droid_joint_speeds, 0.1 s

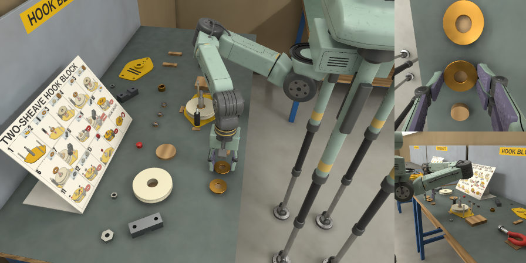R joints 19 105 -83 131 -74 85 23, 458 268 868, 0 0 -100, 100 0 0, 52. Torso joints 619. Base. Camera 421 901 1603, 13 -72 -68, -98 -18 0

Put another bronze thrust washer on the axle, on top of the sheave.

[0.18, 0.11, 0.31, -0.02, 0.27, 0.15, -0.13, 0.68, 0.001, 0.000, 0.000, 0.00]
